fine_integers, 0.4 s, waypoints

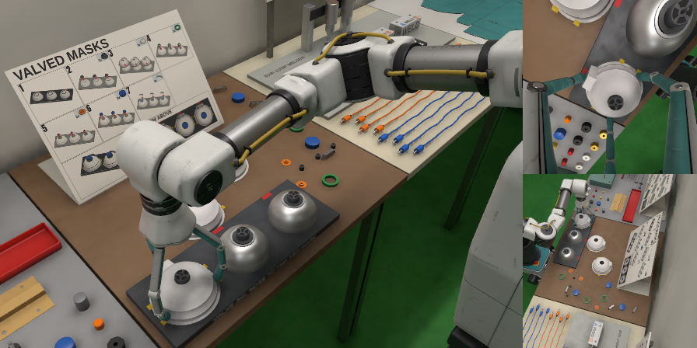R 446 160 36, 0 0 -100, -100 0 0, 107, tips 0 -58 199, 53 32 199, -52 31 199. Base. Camera 11 396 719, 53 -53 -67, -71 -71 0
44617,15987,3555,22203,-22167,-24,10750,0,-5765,19907,5330,3172,19937,-5236,3083,19927,0,0,0

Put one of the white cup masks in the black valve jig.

44631,16026,3282,22213,-22172,-20,10879,0,-5857,19907,5458,3235,19927,-5354,3125,19920,0,-11,0
